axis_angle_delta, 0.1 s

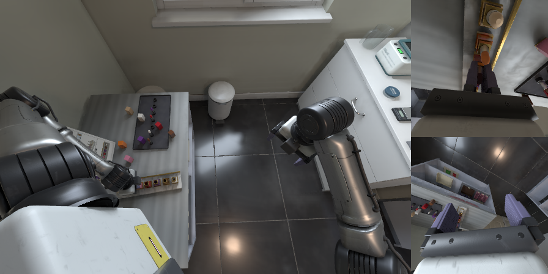R 492 18 382, 0 0 -100, 0 -100 0, 94. L 26 330 75, 0 0 -100, 52 85 0, 12. Base. Camera 198 45 857, 26 30 -92, 76 -65 0

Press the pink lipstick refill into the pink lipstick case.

right position: 0.0 0.0 0.0
left position: -0.1 0.1 0.1; rotation: 0.85 -0.49 -0.19 0.1; gripper: 0.8
base: 0.0 0.0 0.0
